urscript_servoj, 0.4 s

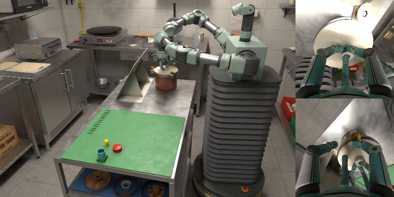R joints -53 135 54 102 -94 92 100, 486 -279 185, 0 0 -100, -16 99 0, 44, tips 0 -29 146, 27 15 147, -26 15 147. L joints 94 -13 -80 52 -121 111 -19, 523 -174 163, -6 -19 -98, 66 -74 10, 12, tips 0 15 146, 11 -6 145, -14 -5 146. Torso joints 378. Base. Camera 453 1496 779, 10 -88 -46, -99 -10 -3
servoj([-0.9312, 2.3577, 0.9388, 1.7812, -1.6442, 1.6071, 1.7410]) # right
rq_move(176) # right
set_thumb([0.000, -0.029, 0.146]) # right
set_index([0.027, 0.015, 0.147]) # right
set_middle([-0.026, 0.015, 0.147]) # right
servoj([1.6362, -0.2198, -1.3881, 0.9103, -2.1189, 1.9407, -0.3347]) # left
rq_move(233) # left
set_thumb([0.000, 0.015, 0.146]) # left
set_index([0.011, -0.006, 0.145]) # left
set_middle([-0.014, -0.005, 0.146]) # left
set_torso([0.378])
set_base([0.000, 0.000, 0.0000])

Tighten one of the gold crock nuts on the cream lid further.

servoj([-0.9337, 2.3571, 0.9469, 1.7799, -1.6493, 1.6155, 1.7399]) # right
set_index([0.026, 0.016, 0.147]) # right
set_middle([-0.025, 0.016, 0.146]) # right
servoj([1.6120, -0.2179, -1.3959, 0.9265, -2.1305, 1.9202, -0.3189]) # left
rq_move(229) # left
set_index([0.014, -0.008, 0.146]) # left
set_middle([-0.013, -0.007, 0.146]) # left
